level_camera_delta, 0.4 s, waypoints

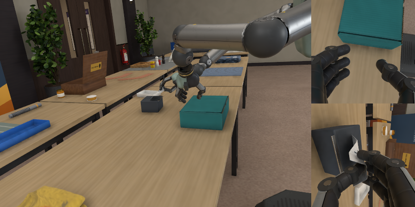R 11 338 1403, -87 42 27, -40 -91 13, 0, tips 0 -6 144, 23 0 144, 0 7 147, -23 -1 144. L 130 287 987, 18 82 55, 95 0 -31, 43, tips 0 31 145, 23 -30 147, 0 -30 147, -23 -30 146. Base. Camera 480, -3 30 96, 100 9 0

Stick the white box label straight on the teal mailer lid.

R507472498t500505497i500499500m500489495r500499500 L500500500500500500501t500501500i500500500m500499500r500500500 B500500500
